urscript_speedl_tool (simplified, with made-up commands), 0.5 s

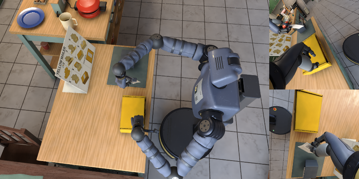R -66 1224 645, 40 72 57, -39 70 -60, 0, tips 17 42 124, 24 51 125, 8 52 124, -10 43 56, -22 42 51. L 3 1305 369, 0 100 0, 1 0 -100, 13, tips 15 -27 125, 15 -66 125, 6 -43 75, -10 -40 66, -21 -39 59. Base. Camera 2304, -2 90 43, 100 3 0

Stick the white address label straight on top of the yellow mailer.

right: speedl(in_tool([0.057, 0.071, -0.039, 0.05, 0.50, 0.49]), a=5)
right: rq_move(255)
right: set_thumb([-0.002, 0.000, -0.001])
right: set_index([0.003, 0.013, 0.008])
right: set_middle([0.000, -0.003, -0.002])
right: set_ring([0.000, 0.000, 0.000])
right: set_little([0.000, 0.000, 0.000])
left: speedl(in_tool([0.000, 0.000, 0.000, 0.00, 0.00, 0.00]), a=5)
left: rq_move(221)
left: set_thumb([0.000, 0.000, 0.000])
left: set_index([0.000, 0.000, 0.000])
left: set_middle([0.000, 0.000, 0.000])
left: set_ring([0.000, 0.000, 0.000])
left: set_little([0.000, 0.000, 0.000])
set_base([0.000, 0.000, 0.000])
